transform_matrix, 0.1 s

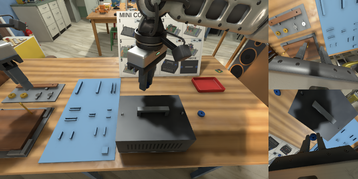R 379 -69 138, 0 0 -100, -72 69 0, 23. L 409 300 147, -1 0 -100, -57 -82 0, 44. Base. Head -6 45. Camera 121 -8 370, 71 -7 -70, -10 -100 0
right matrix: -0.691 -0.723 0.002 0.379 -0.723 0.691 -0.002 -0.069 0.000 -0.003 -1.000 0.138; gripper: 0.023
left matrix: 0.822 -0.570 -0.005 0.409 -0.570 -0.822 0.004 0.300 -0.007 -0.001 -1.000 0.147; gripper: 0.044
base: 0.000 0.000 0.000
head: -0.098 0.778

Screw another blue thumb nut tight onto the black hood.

right matrix: -0.563 -0.827 0.003 0.350 -0.827 0.563 -0.002 -0.040 0.000 -0.003 -1.000 0.147; gripper: 0.000
left matrix: 0.822 -0.570 -0.005 0.409 -0.570 -0.822 0.004 0.300 -0.006 0.000 -1.000 0.148
